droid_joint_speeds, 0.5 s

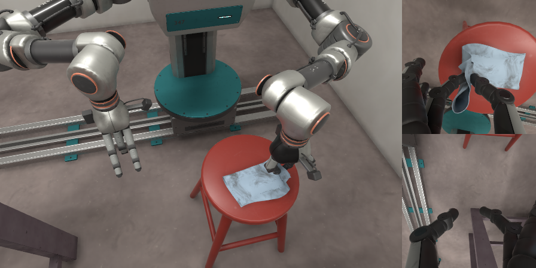R joints 79 59 -72 125 90 -100 57, 510 -313 573, 0 -1 -100, 99 13 0, 35, tips 0 -27 145, 23 103 129, 0 25 147, -23 103 129. L joints 77 13 -74 79 74 -104 160, 662 85 531, -1 7 -100, 13 -99 -7, 0, tips 0 9 146, 23 -78 145, 0 -8 149, -23 -78 145. Torso joints 266. Base. Camera 936 -194 1135, -58 13 -81, 22 98 0

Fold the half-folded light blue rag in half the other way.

[0.00, 0.00, 0.00, 0.00, 0.00, 0.00, 0.00, 0.72, 0.000, 0.000, 0.000, 0.000, 0.000, 0.000, 0.000, 0.000, 0.000, 0.000, 0.000, 0.000, 0.06, -0.65, -0.29, -0.86, -0.10, 0.03, -0.14, 1.00, 0.000, 0.000, 0.000, 0.000, 0.000, 0.000, 0.000, 0.000, 0.000, 0.000, 0.000, 0.000, 0.001, 0.000, 0.000, 0.000]
